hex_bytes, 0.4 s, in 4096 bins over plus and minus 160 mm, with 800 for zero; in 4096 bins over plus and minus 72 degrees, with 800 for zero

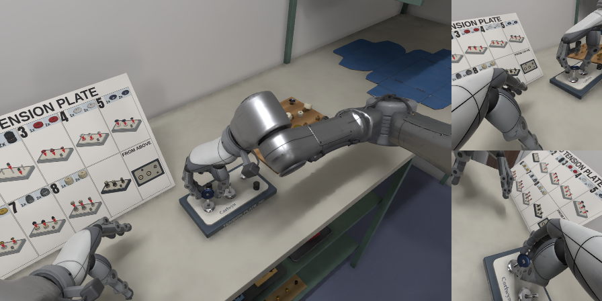R -59 522 429, 0 100 0, -98 0 22, 24, tips 15 31 134, 26 72 135, 7 71 135, -10 45 64. L -206 523 277, 38 89 26, 31 15 -94, 104, tips 9 10 133, 25 -112 135, 6 -113 135, -11 -113 131. Base. Camera 601, -3 68 73, 100 4 0

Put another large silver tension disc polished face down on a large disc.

7FC80983D800800800E88800800800800800800800800800800800800800800800800800800000800800800800800800800800800800800800800800800
